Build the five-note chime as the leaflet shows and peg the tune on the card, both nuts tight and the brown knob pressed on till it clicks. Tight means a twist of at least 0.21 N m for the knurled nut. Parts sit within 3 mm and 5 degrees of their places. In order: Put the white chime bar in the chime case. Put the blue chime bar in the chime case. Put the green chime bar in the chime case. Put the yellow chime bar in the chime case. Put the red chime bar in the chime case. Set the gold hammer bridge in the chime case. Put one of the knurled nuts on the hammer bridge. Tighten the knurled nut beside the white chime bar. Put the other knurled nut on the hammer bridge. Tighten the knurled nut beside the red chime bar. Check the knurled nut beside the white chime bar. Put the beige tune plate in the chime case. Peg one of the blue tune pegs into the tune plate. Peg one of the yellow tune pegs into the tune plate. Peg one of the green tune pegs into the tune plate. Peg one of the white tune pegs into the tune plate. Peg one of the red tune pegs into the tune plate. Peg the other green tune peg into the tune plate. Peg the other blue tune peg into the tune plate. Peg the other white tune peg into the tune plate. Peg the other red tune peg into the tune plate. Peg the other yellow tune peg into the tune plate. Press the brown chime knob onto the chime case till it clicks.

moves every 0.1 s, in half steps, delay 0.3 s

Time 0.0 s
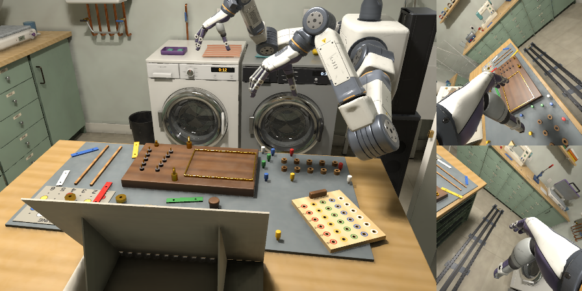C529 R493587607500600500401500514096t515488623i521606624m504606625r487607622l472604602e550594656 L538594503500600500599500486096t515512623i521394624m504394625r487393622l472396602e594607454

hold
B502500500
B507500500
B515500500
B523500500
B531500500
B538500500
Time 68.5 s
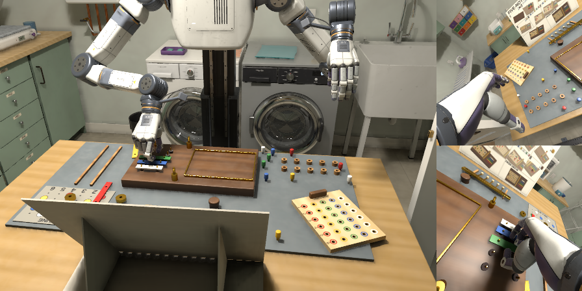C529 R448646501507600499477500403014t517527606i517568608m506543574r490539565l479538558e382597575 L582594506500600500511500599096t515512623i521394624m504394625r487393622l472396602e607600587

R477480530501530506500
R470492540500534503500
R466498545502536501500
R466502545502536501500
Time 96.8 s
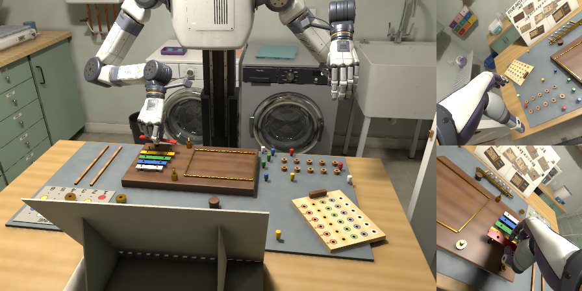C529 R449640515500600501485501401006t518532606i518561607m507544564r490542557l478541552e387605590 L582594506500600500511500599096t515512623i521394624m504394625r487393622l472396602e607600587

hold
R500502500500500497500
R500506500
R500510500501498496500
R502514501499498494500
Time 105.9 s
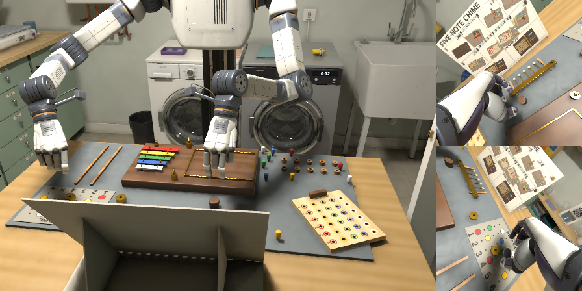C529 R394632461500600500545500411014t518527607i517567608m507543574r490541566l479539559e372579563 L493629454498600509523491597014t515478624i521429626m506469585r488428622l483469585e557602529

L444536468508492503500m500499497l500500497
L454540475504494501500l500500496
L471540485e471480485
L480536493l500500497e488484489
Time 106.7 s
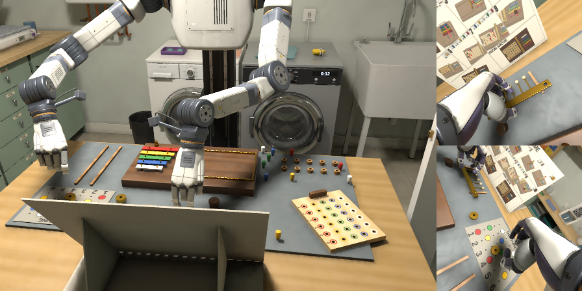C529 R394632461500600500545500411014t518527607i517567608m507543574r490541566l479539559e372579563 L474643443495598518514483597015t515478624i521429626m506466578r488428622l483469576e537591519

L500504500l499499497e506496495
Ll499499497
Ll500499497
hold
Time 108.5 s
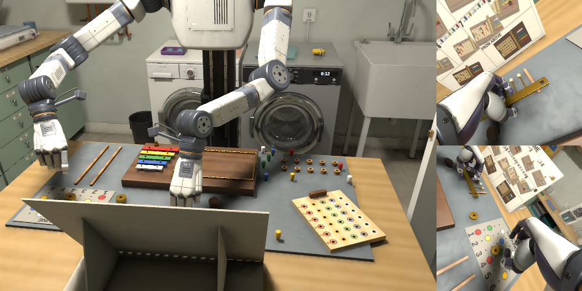C529 R394632461500600500545500411014t518527607i517567608m507543574r490541566l479539559e372579563 L473650443493598517514484598015t515478624i521429626m506466578r488428622l482467568e537591519

hold
hold
hold
L498502499
L500504497
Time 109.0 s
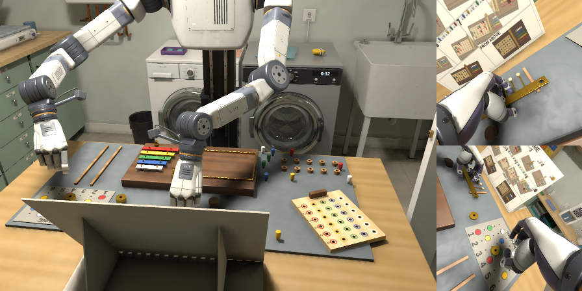C529 R394632461500600500545500411014t518527607i517567608m507543574r490541566l479539559e372579563 L473652444493598517514484598015t515478624i521429626m506466578r488428622l482467568e536591520

L500504497e503492492
L500502497e506490492
L500502497e505492493
Le502496497
hold
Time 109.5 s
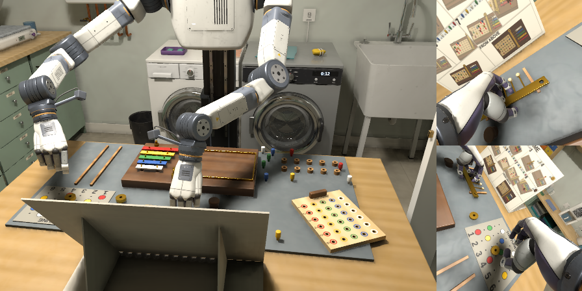C529 R394632461501600500545500411014t518527607i517567608m507543574r490541566l479539559e372579563 L472652443494598517514484598015t515478624i521429626m506466578r488428622l482467568e536591519

hold
Lt501492500i500506499r500507500
Lt502484499i501511498r499511497
Lt502484499i501511498r499512497
Lt502483498i500510498r500511497
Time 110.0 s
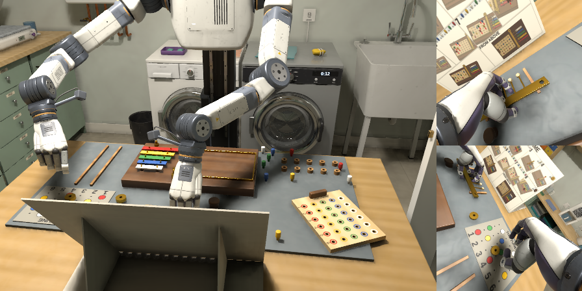C529 R394632461501600500545500411014t518527607i517567608m507543574r490541566l479539559e372579563 L472652443493598517514484598015t515478624i521429626m506466578r488428622l482467568e537589518

Lt502482497i499510498r501510497
Lt501478494i499510497r502511496
Lt501475492
Lt500474492i499510497r501508496
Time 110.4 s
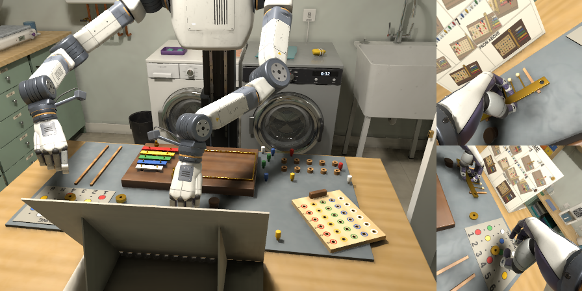C529 R394632461500600500545500411014t518527607i517567608m507543574r490541566l479539559e372579563 L472652443493598517514484598002t516468625i522437625m506466578r486437620l482467568e537589518

Li499511496
Lt499476492
hold
hold
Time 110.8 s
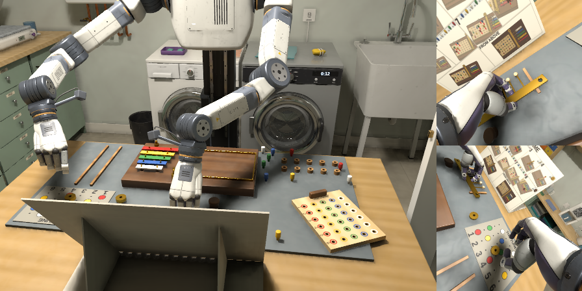C529 R394632461500600500545500411014t518527607i517567608m507543574r490541566l479539559e372579563 L472652443493598517514484598000t517467626i522437625m506466578r487440620l482467568e537589518

L500498500
L500494500
L500486500
L500480500
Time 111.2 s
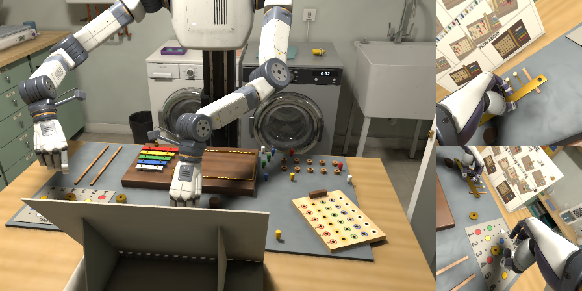C529 R394632461501600500545500411014t518527607i517567608m507543574r490541566l479539559e372579563 L472652443493598517514484598000t517467626i521437625m506466578r486440619l482467568e537590518

L499472502497502500500
L499470504497504500500
L499460509499508502500
L498448510499512502500
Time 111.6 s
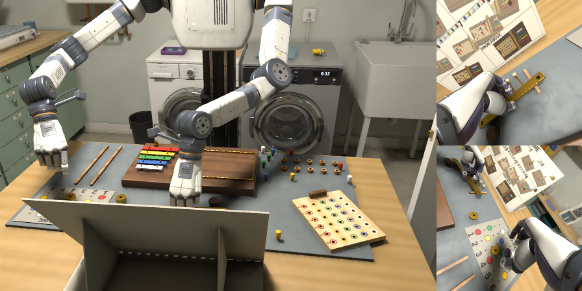C529 R394632461501600500545500411014t518527607i517567608m507543574r490541566l479539559e372579563 L472650443494598517514484598000t517466626i521436625m506466578r487442618l482467568e537589518

L498434513499516502500
L499428519499520502500
L498432528499526502500
L498446535499532502500
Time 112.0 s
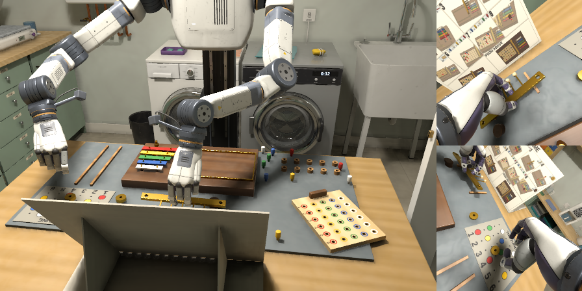C529 R394632461501600500545500411014t518527607i517567608m507543574r490541566l479539559e372579563 L472643444494598516519485597000t517465626i521435625m506466578r487442618l482467568e541589517

L499460540499536502500
L500476542500536500500
L499488543502536501500e529498501
L497494542502534501500
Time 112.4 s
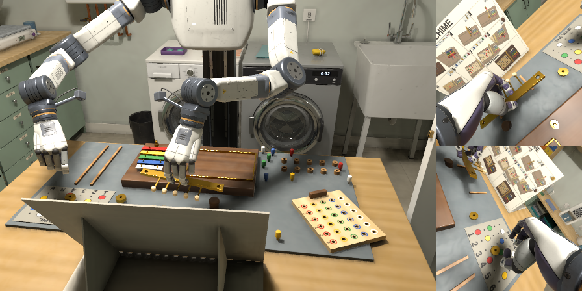C529 R394632461501600500545500411014t518527607i517567608m507543574r490541566l479539559e372579563 L472629450496599516539487591000t517465626i521435625m506466578r487442618l482467568e547589516

L497496542500534500500
L497498542500536500500
L496496541500536500500
L496496541500536500500
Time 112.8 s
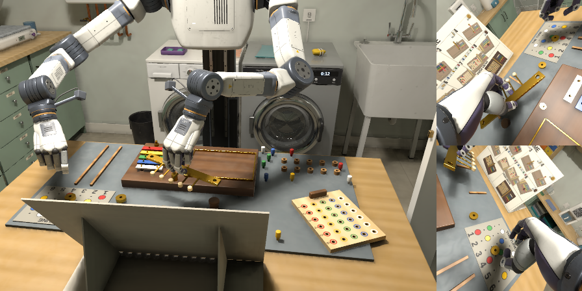C529 R394632461501600500545500411014t518527607i517567608m507543574r490541566l479539559e372579563 L472627459499599517560487579000t517465626i521435625m506466578r487442618l482467568e553589517

L496496544500534500500
L498496545500534500500
L496498544500534500500
L495500543500536500500
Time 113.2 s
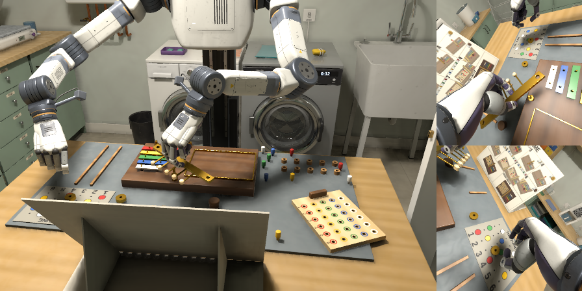C529 R394632461501600500545500411014t518527607i517567608m507543574r490541566l479539559e372579563 L471627467504599516577487562000t517465626i521435625m506466578r487442618l482467568e557590517

L495500543501536498500
L496498544500534500500
L496496544500534500500
L496498544502534501500
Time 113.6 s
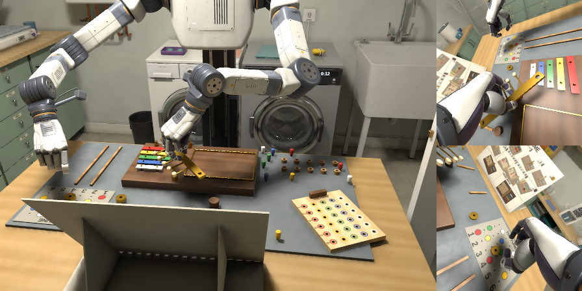C529 R394632461501600500545500411014t518527607i517567608m507543574r490541566l479539559e372579563 L471627475507599515589487544000t517465626i521435625m506466578r487442618l482467568e559590518

L495498543502536501500
L495500543500536500500
L496502544500536500500
L498502545500534500500
